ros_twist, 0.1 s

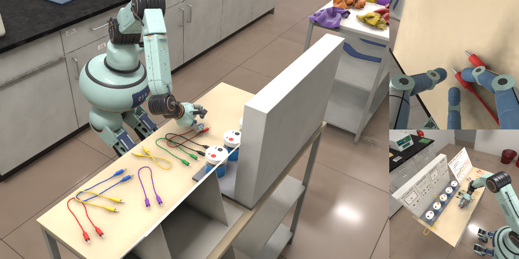R 418 -157 34, 20 72 -66, -18 -64 -75, 24, tips 0 -20 147, 17 10 146, -17 10 147. Base. Camera 1004 -1303 984, -37 70 -61, 88 48 2

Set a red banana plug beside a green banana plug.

twist: {linear: {x: -0.003, y: -0.003, z: -0.022}, angular: {x: 0.00, y: 0.00, z: 0.00}}
gripper: {position: 0.024}
thumb: {thumb_x: 0.000, thumb_y: 0.000, thumb_z: 0.000}
index: {index_x: 0.000, index_y: 0.000, index_z: 0.000}
middle: {middle_x: 0.000, middle_y: 0.000, middle_z: 0.000}
cmd_vel: {linear: {x: 0.000, y: 0.000}, angular: {z: 0.00}}
